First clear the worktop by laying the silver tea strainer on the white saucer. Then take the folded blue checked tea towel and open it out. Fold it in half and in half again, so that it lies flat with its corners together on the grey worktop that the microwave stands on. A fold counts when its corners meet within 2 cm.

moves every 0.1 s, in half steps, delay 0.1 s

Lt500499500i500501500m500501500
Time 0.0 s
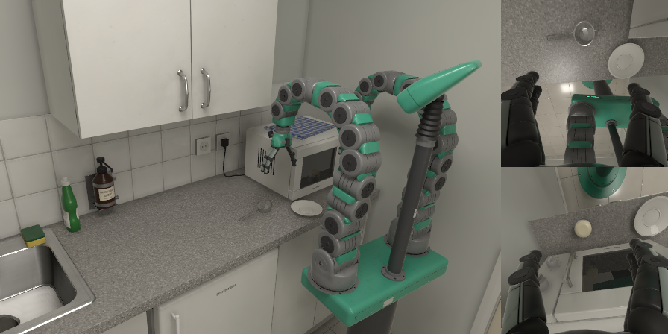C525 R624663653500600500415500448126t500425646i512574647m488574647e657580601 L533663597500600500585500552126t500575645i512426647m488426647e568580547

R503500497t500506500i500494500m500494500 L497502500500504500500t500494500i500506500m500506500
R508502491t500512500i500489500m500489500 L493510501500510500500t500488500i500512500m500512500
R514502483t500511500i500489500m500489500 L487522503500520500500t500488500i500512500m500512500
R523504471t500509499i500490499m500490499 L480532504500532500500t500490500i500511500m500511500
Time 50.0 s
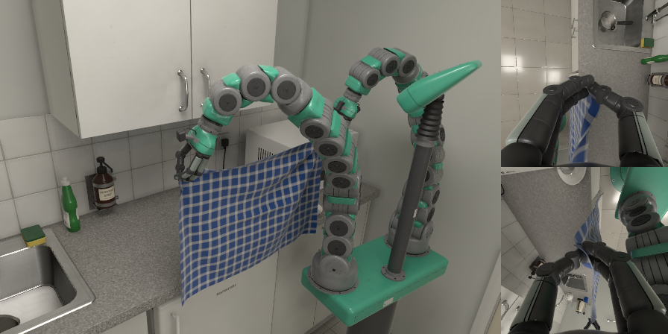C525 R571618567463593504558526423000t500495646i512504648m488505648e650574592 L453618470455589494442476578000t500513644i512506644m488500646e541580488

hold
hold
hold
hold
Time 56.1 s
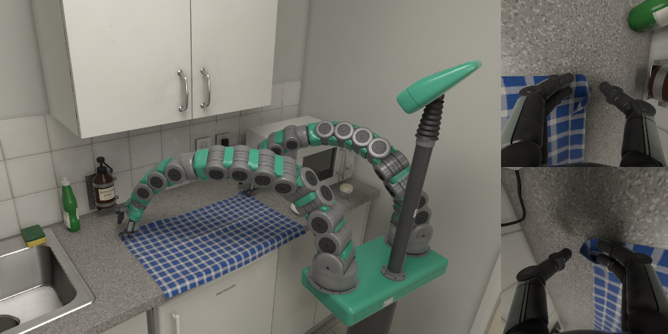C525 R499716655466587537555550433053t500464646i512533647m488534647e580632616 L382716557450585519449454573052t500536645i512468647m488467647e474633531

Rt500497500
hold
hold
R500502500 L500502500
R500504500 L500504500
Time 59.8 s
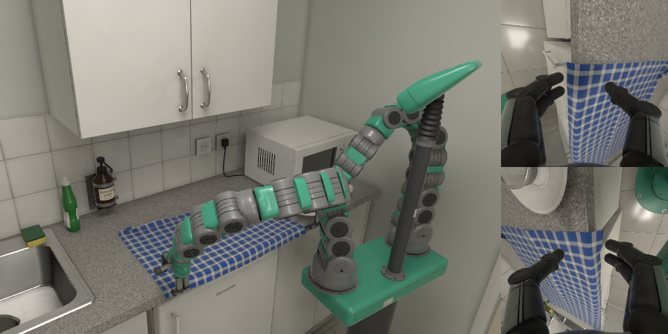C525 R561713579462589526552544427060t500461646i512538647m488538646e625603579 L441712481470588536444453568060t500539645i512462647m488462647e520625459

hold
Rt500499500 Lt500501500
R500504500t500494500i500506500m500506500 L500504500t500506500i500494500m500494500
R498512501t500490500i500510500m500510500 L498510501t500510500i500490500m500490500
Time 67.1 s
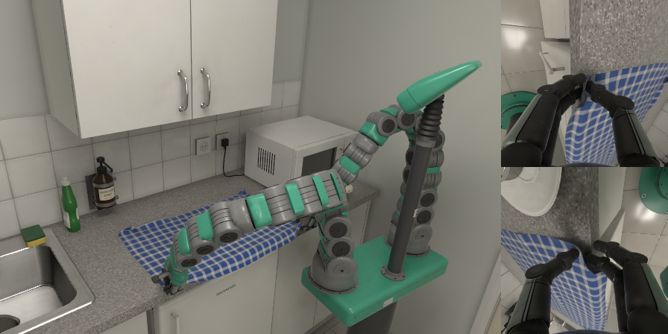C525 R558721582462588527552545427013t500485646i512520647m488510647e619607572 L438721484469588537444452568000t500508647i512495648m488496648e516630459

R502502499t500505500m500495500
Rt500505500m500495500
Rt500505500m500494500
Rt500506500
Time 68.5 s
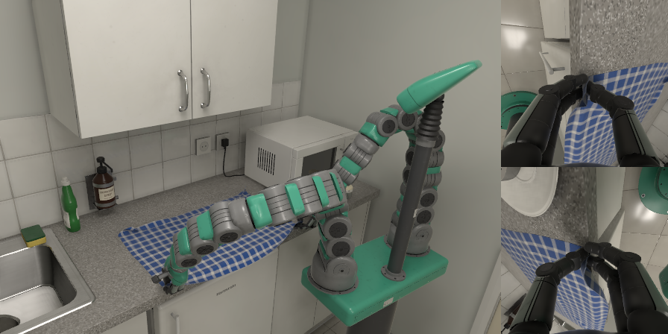C525 R558721582462588527552545427000t500497644i512508643m488503648e619607572 L438721484469588537444452568000t500506646i512497647m488497648e516630459

R500494500 L500494500
R498488501499500498500 L501488502497500500500
R498480501499498496500 L500480503496500501500
R497474503501498494500 L498472501494498499500
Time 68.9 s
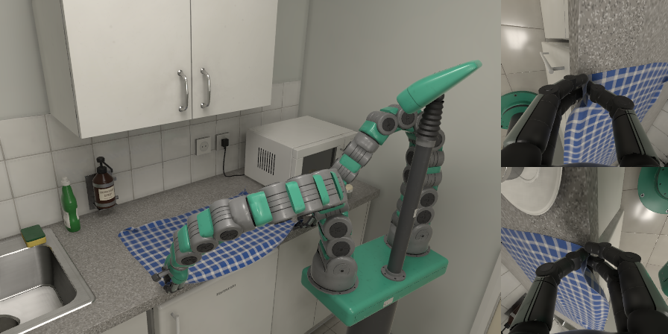C525 R558719582462589527552544427000t500498644i512508643m488503648e619606574 L438719484469588536444453568000t500506646i512497647m488497648e516629459

R498470501501498494500t500513493 L498468501493498501500
R500468503499498493500 L500468503493500501500
R498468501 L500470503493500501500
R497470503499500496500 L498472504493498501500
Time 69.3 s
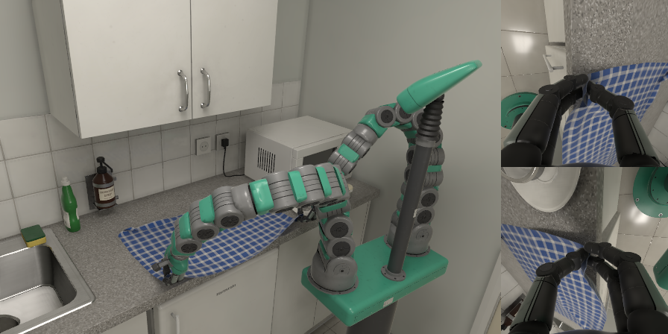C525 R557711582466591525556541428000t500498644i512508643m488503648e621604586 L438711484468590530444456571000t500506646i512497647m488497648e518621464

R498478501501500494500 L498478501494498499500
R500486500 L498484501
hold
hold
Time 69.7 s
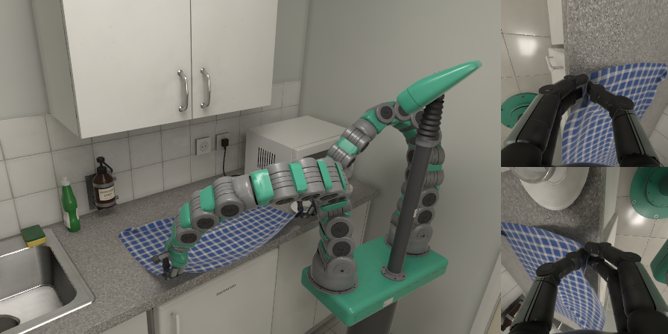C525 R557708583468591525557539428000t500498644i512508643m488503648e622604589 L438708485468591528443458571000t500506646i512497647m488497648e518618466

hold
hold
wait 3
R500486497500498500500e504500515 L502488499497500500500
R502472496499498498500 L502472496496500501500
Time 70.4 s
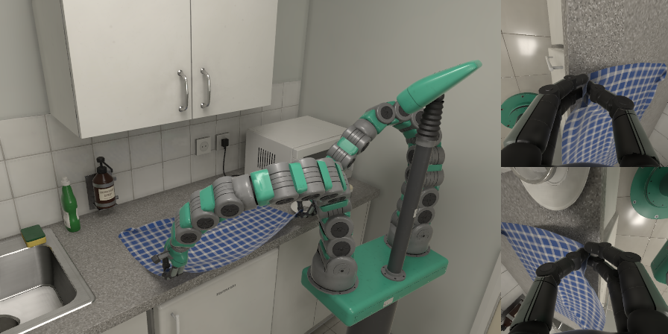C525 R557707583468591525557540428000t500498644i512508643m488503648e622604590 L438707485468591527443459571000t500506646i512497647m488497648e518618466

R504452492497500497500 L505450493496500501500
R505434491496500495500 L506432492493498501500
R507416486493500495500 L507414489490498500500
R509406485493500495500 L507404486489498499500
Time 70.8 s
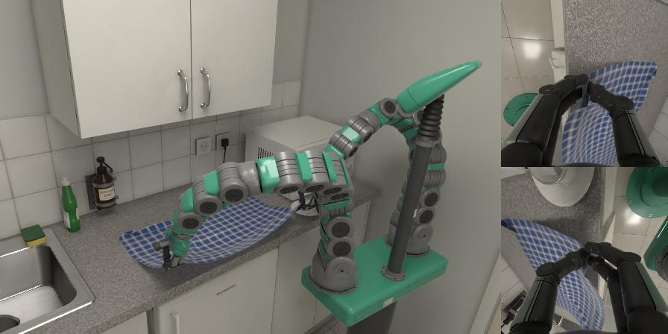C525 R558696581470593522558536427000t500498644i512508643m488503648e625602595 L439695483467592523443462573000t500506646i512498647m488497648e521612469

R509398485495500494500 L507400486489498499500e521450529
R510400484495500494500 L507400489489498499500i500514493
R509400482495500494500 L507398486487498500500
R507398484495500494500 L507398486488498502500
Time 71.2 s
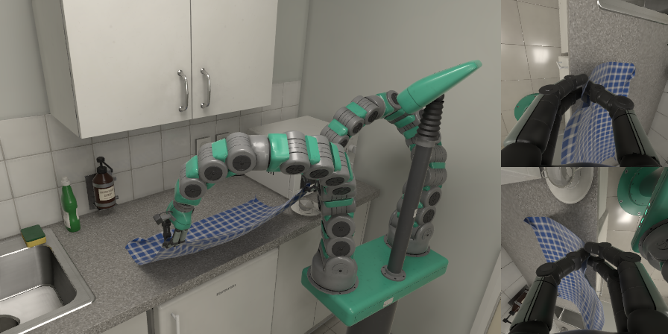C525 R561674578474595517560530425000t500498644i512508643m488503648e630596600 L441673480467593514442468575000t500506646i512498647m488497648e526600475

R509398482495500497500e511464494 L509398485488498502500
R512398480496500501500e518464490 L507398484488498505500
R515400477495500507500e530462486 L509402485491498508500
R515402475496498511500e539462484 L510402484492498512500
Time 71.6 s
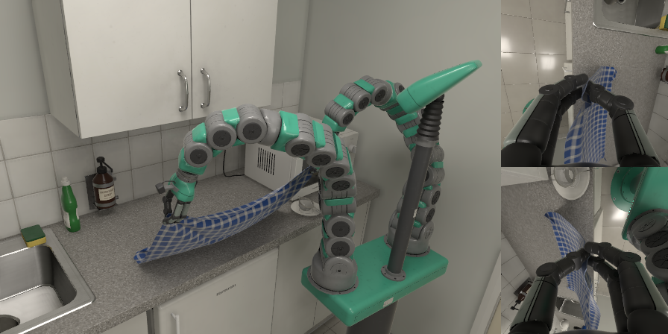C525 R563651574475596512560526424000t500498644i512508643m488503648e633588599 L442651476463593506442472576000t500506646i512498647m488497648e530590482

R518402472497498515500e546462483 L512404483491498515500
R520402471497498518500e549464483 L512402480492498519500
R518402472495498519500e549466483 L512404480492500519500
R518404472495498519500e547470482 L510406481493498516500
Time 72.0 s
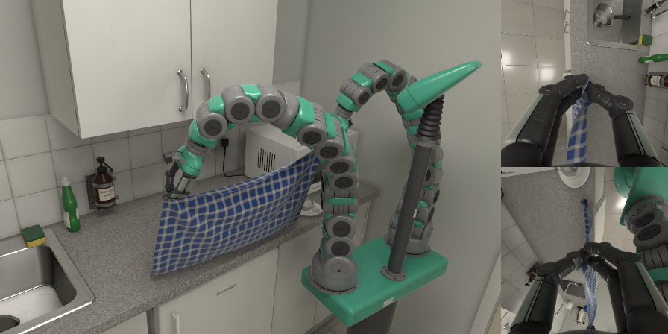C525 R567630568463593508558530424000t500498644i512508643m488503648e643580596 L445630472452588501444469577000t500506646i512498647m488497648e537583486

R517414473497498518500e542474481 L509416482494498515500
R515426477497500515500 L510432487496498514500
R510448484496500511500 L507448489496498511500
R507468489498498507500 L504466492496500508500
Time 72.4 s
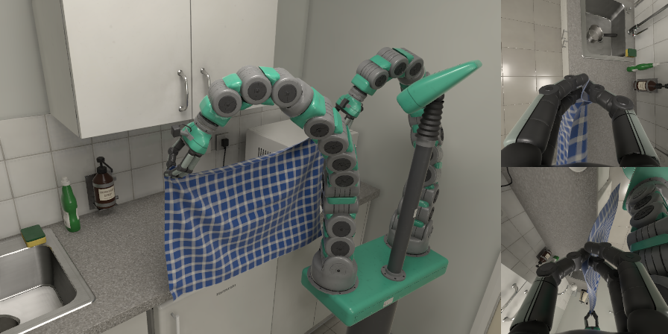C525 R571612563452588506554535424000t500499644i512508643m488504648e652574592 L447612469443582497447467578000t500505646i512498647m488497648e542579487

R502484493 L500484497
R500494497
hold
hold
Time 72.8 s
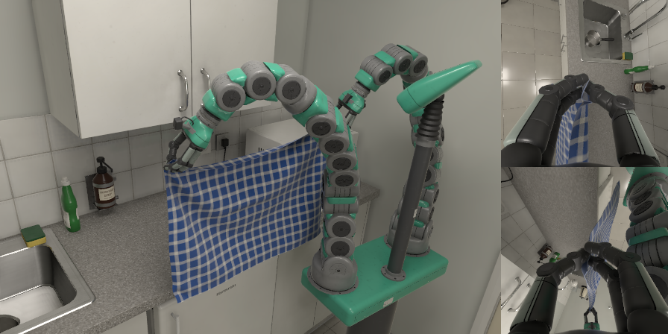C525 R571609562451587505555535424000t500499644i512508643m488504648e654573591 L447609468441581496448466578000t500505646i512498647m488497648e544578488

hold
hold
hold
hold
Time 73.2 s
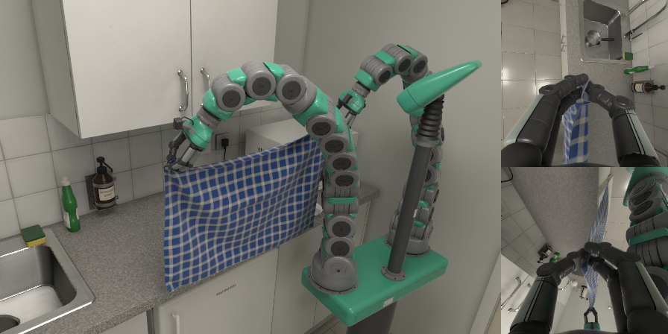C525 R571609562450587505555535424000t500499644i512508643m488504648e654573591 L447609468441581496448466578000t500505646i512498647m488497648e544578488

hold
hold
R498512501 L498514501500500497500
R495530504499500496500 L497530503501500494500
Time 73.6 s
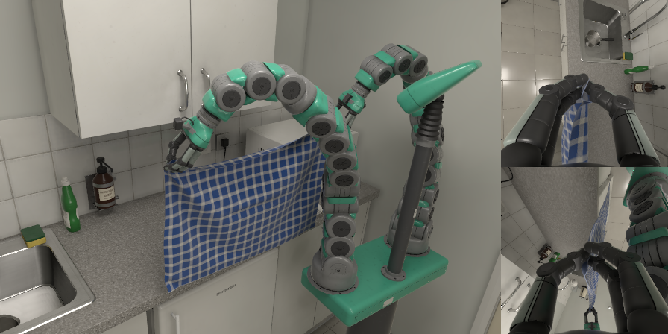C525 R571610562450587505555535424000t500499644i512508643m488504648e654573591 L447609468441581496448466578000t500505646i512498647m488497648e544578488

R494552508500500490500 L494552505501500492500
R490572510501502486500 L494570508501500489500
R487590513503502485500e461528519 L490590510503500485500
R486602514502500483500 L489604512503500482500
